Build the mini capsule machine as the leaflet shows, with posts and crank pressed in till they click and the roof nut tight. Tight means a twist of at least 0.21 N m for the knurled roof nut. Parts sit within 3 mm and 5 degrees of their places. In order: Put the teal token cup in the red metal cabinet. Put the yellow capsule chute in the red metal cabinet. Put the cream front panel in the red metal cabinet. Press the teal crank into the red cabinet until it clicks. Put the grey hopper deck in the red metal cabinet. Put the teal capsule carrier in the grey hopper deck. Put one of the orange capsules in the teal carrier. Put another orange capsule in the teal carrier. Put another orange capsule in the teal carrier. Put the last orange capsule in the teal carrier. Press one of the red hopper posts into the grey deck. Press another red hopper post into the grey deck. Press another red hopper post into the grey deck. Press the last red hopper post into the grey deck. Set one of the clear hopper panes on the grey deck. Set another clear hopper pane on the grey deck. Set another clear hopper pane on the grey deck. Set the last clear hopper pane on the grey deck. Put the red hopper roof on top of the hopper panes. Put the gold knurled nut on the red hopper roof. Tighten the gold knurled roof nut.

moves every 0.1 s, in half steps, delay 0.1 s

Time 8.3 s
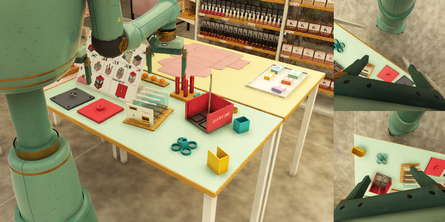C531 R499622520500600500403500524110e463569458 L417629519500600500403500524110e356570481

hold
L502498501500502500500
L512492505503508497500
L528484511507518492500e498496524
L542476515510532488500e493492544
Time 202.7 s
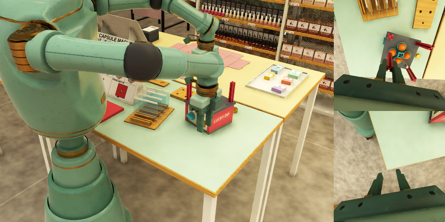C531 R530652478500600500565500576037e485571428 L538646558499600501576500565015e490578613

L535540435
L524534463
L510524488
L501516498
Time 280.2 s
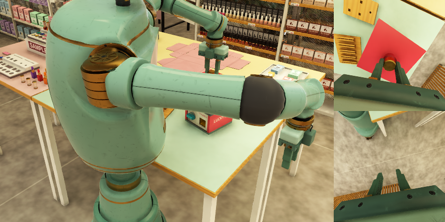C531 R585652434500600500565500576037e540571383 L547646568500600500579500438031e489579611

L502500504500614500500
L502500504500614500500
L503500503501612498500
L503500503501612498500
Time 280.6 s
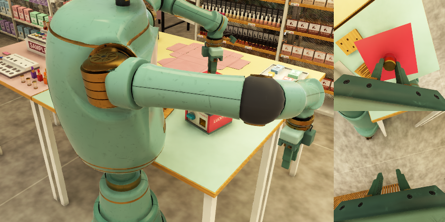C531 R585652434500600500565500576037e540571383 L547646568499600500505500400031e489579611

L502500501500612500500
L502500501500606500500
L502500501500566500500
L502500501500524500500
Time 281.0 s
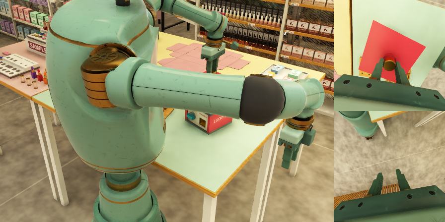C531 R585652434500600500565500576037e540571383 L547646568500600501430500429031e490579611

hold
hold
L503500500500500500515
L503500500500500500511
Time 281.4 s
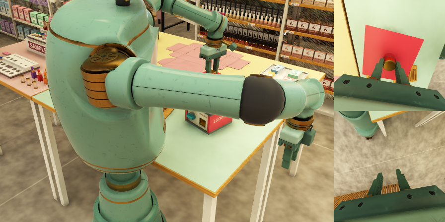C531 R585652434500600500565500576037e540571383 L547646568500600501423500437031e490579611

hold
L498498499500498500500
L497498500500490500500
L499498502500454500500
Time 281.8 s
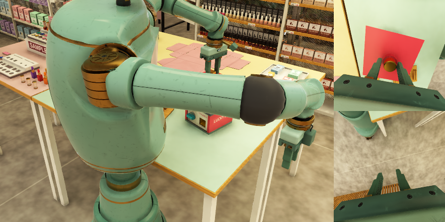C531 R585652434500600500565500576037e540571383 L547646568500600501423500437042e490579611

L500500500500414500500
L498500499501396498500
L498498499501390498500
L500498500500390500500
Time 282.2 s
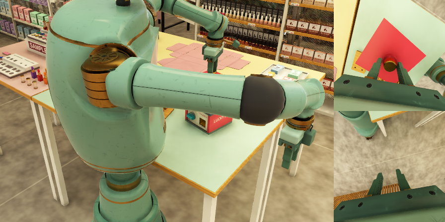C531 R585652434500600500565500576037e540571383 L547646568500600501466500406042e490579611

L499500502500390500500
L497500500500392500500
L498500499501392498500
L498500499501392498500
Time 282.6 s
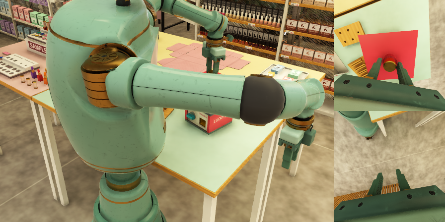C531 R585652434500600500565500576037e540571383 L547646569499600500546501411042e489579611

L500500500500392500500
L500498500500390500500
L500498500500392500500
L498500499500392500500
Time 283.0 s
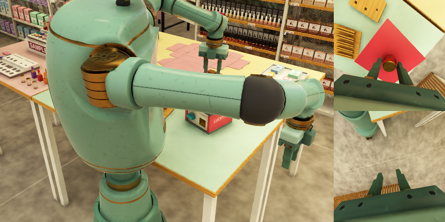C531 R585652434500600500565500576037e540571383 L547646569500600500596501473042e489579611

L500500500500392500500
L500500500500392500500
L499500502500390500500
L497498500500390500500
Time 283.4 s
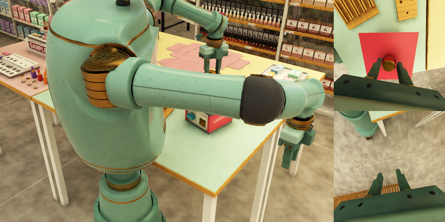C531 R585652434500600500565500576037e540571383 L547646569500600500585500552042e490579611

L498498499500392500500
L500498497500392500500
L501500498500392500500
L500500500500392500500
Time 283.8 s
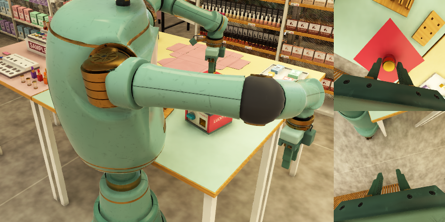C531 R585652434500600500565500576037e540571383 L546646569500600500520500598042e490579611

L499500502500396500500
L497498500500418500500
L498498499500446500500
L500500500500472500500
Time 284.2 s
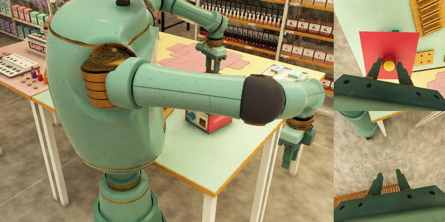C531 R585652434500600500565500576037e540571383 L547646568500600500449500586042e489579611

L500500500
hold
hold
L498500499501502498460
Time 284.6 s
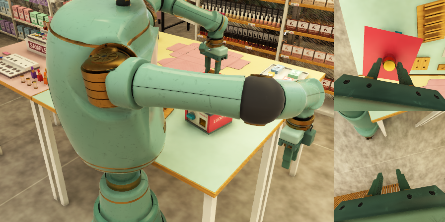C531 R585652434500600500565500576037e540571383 L547646568500600500439500579042e490579611

L498500499500500500460
L499498502500500500460
hold
L499498502500526500500
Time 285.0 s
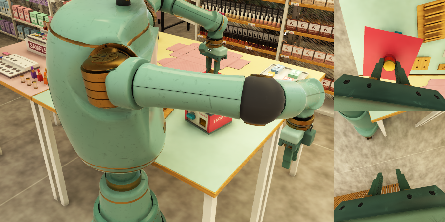C531 R585652434500600500565500576037e540571383 L547647568500600500439500579031e489579611

L499498502500570500500
L499498502500602500500
L499498502500612500500
L499498502500614500500
